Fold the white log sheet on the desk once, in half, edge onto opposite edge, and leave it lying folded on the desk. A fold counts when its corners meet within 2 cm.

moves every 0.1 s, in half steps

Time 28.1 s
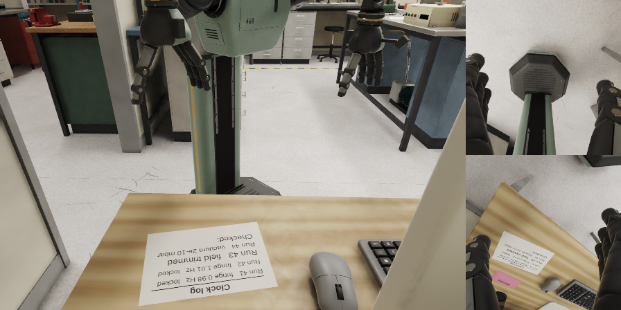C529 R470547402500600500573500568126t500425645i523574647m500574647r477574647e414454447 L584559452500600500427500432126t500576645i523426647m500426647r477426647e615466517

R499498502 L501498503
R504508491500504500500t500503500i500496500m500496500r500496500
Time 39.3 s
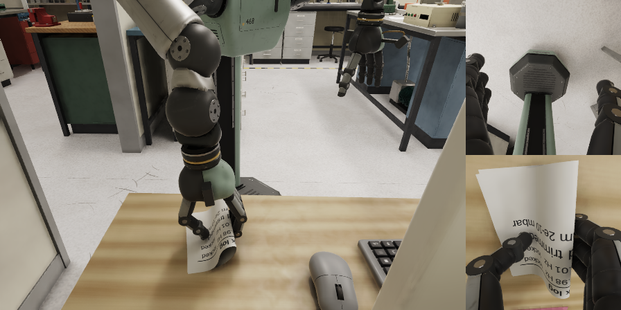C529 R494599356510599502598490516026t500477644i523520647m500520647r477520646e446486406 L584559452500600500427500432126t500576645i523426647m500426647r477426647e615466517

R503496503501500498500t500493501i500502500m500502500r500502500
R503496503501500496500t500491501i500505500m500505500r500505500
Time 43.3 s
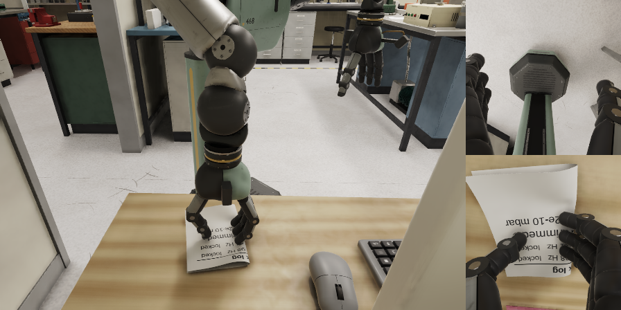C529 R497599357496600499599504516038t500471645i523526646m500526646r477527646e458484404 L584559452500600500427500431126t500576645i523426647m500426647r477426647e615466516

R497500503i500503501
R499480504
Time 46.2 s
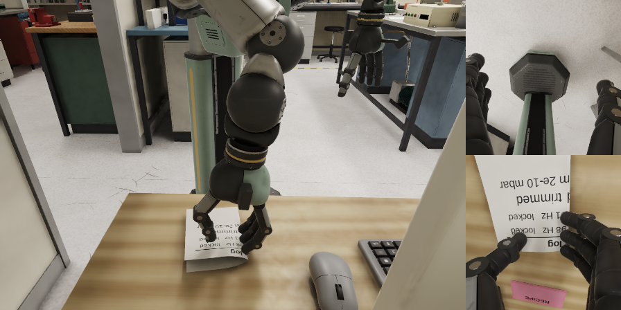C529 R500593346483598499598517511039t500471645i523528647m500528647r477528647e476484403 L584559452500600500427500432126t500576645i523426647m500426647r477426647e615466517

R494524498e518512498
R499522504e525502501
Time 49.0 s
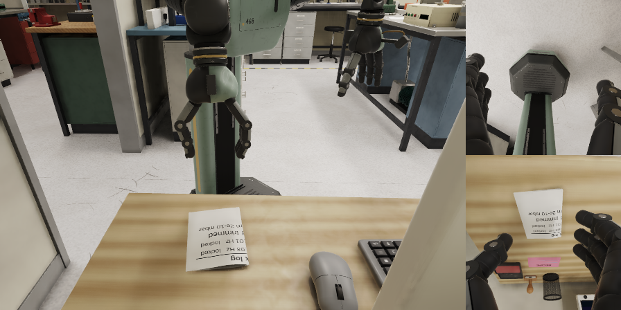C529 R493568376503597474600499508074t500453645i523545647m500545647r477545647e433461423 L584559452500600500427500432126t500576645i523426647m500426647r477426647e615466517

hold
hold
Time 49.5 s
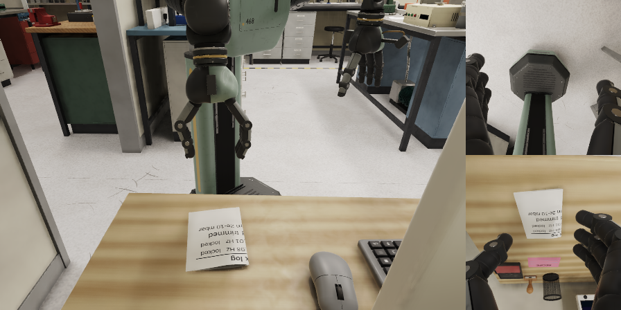C529 R493568376503597474600499508074t500453645i523545647m500545647r477545647e433461423 L584559452500600500427500432126t500576645i523426647m500426647r477426647e615466517

done
